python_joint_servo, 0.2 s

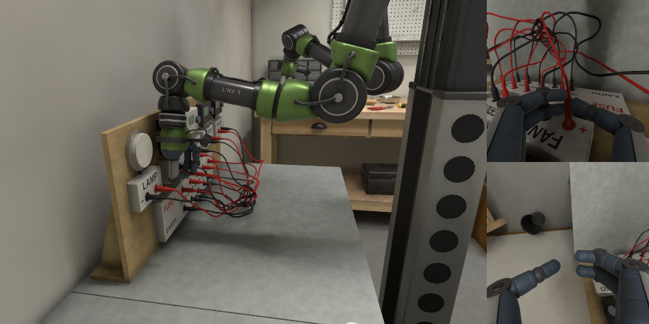R joints 37 -20 136 -25 -83 -127, 314 -430 1073, 21 0 -98, -1 100 0, 20, tips 0 -19 130, 12 18 131, -12 18 131. L joints -4 7 94 -15 -99 -96, 501 161 961, -5 -42 -91, 11 90 -42, 3, tips 0 11 127, 12 -9 130, -12 -9 130. Torso joints 795. Base. Camera 225 874 1252, 18 -93 -33, -98 -18 -2
right.servo_j([0.645, -0.345, 2.381, -0.430, -1.447, -2.222])
right.gripper.move(0.020)
right.move_thumb(0.000, -0.019, 0.130)
right.move_index(0.012, 0.018, 0.131)
right.move_middle(-0.012, 0.018, 0.131)
left.servo_j([-0.072, 0.117, 1.634, -0.268, -1.729, -1.671])
left.gripper.move(0.003)
left.move_thumb(0.000, 0.011, 0.127)
left.move_index(0.012, -0.009, 0.130)
left.move_middle(-0.012, -0.009, 0.130)
torso.move(0.795)
base.move(0.000, 0.000, 0.000)

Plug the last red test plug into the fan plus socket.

right.servo_j([0.644, -0.344, 2.380, -0.430, -1.448, -2.222])
left.servo_j([-0.077, 0.121, 1.632, -0.278, -1.715, -1.660])
left.gripper.move(0.000)
left.move_thumb(0.000, -0.003, 0.118)
left.move_index(0.012, 0.002, 0.123)
left.move_middle(-0.012, 0.004, 0.122)
